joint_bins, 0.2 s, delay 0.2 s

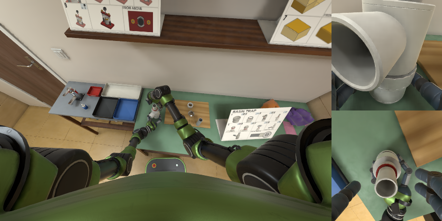R joints -28 16 86 23 -68 144, 543 75 982, 1 1 -100, -46 -89 -1, 80, tips 0 -48 146, 12 49 148, -12 49 147. L joints -3 1 44 110 -56 -38, 538 80 827, 94 -26 -24, -26 -96 0, 53, tips 0 37 145, 12 -36 147, -12 -32 146. Torso joints 778. Base. Camera 97 0 1764, 46 -1 -89, -2 -100 0

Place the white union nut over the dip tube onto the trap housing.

128 128 128 128 128 128 255 128 128 128 128 132 128 128 132 128 128 128 128 128 128 128 77 128 128 128 128 128 128 128 128 128 128 128 128 128
